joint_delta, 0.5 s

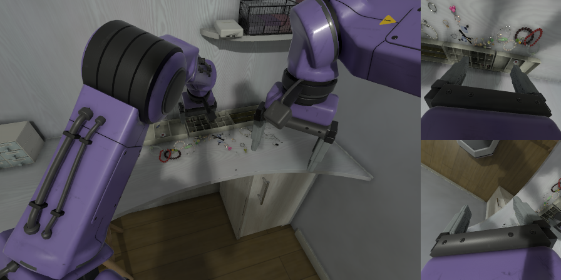R joints 142 4 69 79 109 109 -151, 421 52 329, 0 0 -100, 0 100 0, 94. L joints 140 -7 -19 84 20 -48 45, 618 377 167, 26 26 -93, -71 70 0, 94. Torso joints 630. Camera 123 41 602, 64 36 -68, 49 -87 0

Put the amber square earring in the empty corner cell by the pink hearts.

done
